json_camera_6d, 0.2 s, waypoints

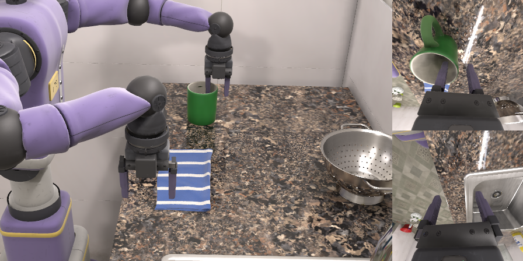R -81 102 875, -3 86 50, 100 2 1, 68. L 55 -103 1338, -2 86 51, 100 2 1, 36. Camera 671, 2 -86 -50
{"right": {"position": [-0.081, 0.102, 0.875], "rotation": [-0.001, -0.502, 0.865, 1.000, 0.021, 0.013], "gripper": 0.068}, "left": {"position": [0.055, -0.103, 1.338], "rotation": [0.006, -0.508, 0.861, 1.000, 0.021, 0.006], "gripper": 0.036}}

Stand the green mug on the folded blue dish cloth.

{"right": {"position": [-0.081, 0.102, 0.875], "rotation": [-0.001, -0.502, 0.865, 1.000, 0.021, 0.013], "gripper": 0.068}, "left": {"position": [0.054, -0.098, 1.340], "rotation": [0.006, -0.508, 0.861, 1.000, 0.020, 0.005], "gripper": 0.036}}
